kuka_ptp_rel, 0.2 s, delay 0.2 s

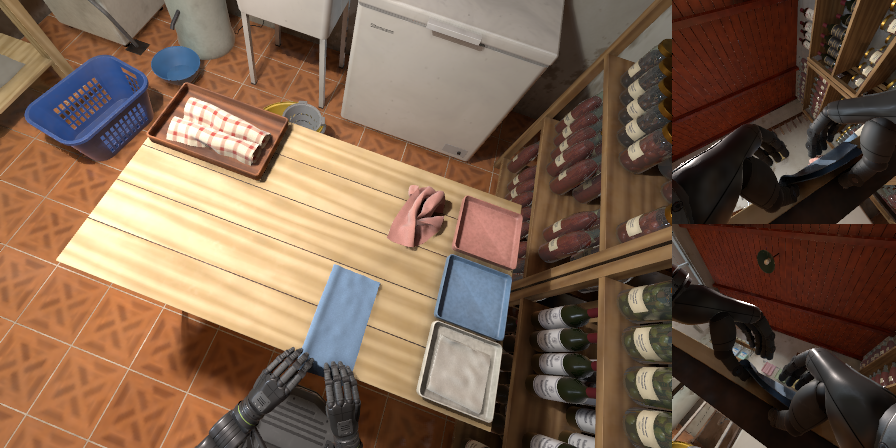R joints 45 33 -115 103 -87 -80 127, 367 -10 -9, 81 49 -31, 26 16 95, 40, tips 15 19 125, 21 74 125, 4 74 126, -13 75 122, -27 77 109. L joints -23 13 -23 111 5 24 -4, 364 55 14, 86 -39 -32, -29 14 -95, 40, tips 14 -19 124, 21 -74 125, 4 -75 125, -13 -75 122, -27 -77 109. Torso joints 330. Base. Camera 378 65 858, 39 5 -92, 34 -93 9

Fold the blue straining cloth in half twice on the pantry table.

R: PTP_REL {A1 -0.06, A2 -0.14, A3 0.04, A4 -0.33, A5 -0.01, A6 0.02, A7 0.18}
R: GRIP(40.2)
L: PTP_REL {A1 0.26, A2 -0.05, A3 -0.01, A4 -0.20, A5 0.02, A6 -0.06, A7 0.05}
L: GRIP(40.2)
